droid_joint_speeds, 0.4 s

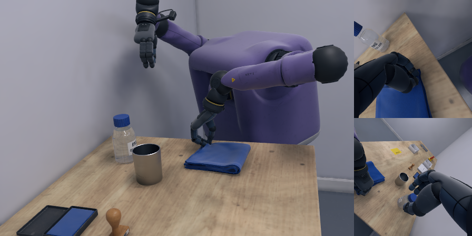R joints 130 -5 -83 57 -76 72 -165, 531 133 282, 0 0 -100, 61 80 0, 34, tips 17 16 105, 26 65 106, 7 65 106. L joints -43 115 52 133 85 -57 33, 415 249 23, -19 13 -97, -80 55 23, 0, tips 18 -36 102, 26 -49 104, 7 -49 104. Torso joints 254. Camera 938 1148 478, -40 -85 -33, -89 45 -8

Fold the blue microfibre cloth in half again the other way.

[0.00, 0.00, 0.00, 0.00, 0.00, 0.00, 0.00, 0.59, 0.000, 0.000, 0.000, 0.000, 0.000, 0.000, 0.000, 0.000, 0.000, 0.11, -0.01, 0.05, -0.02, 0.17, -0.07, -0.08, 0.65, -0.003, 0.061, 0.013, 0.000, -0.057, 0.014, 0.000, -0.046, 0.009, 0.000]
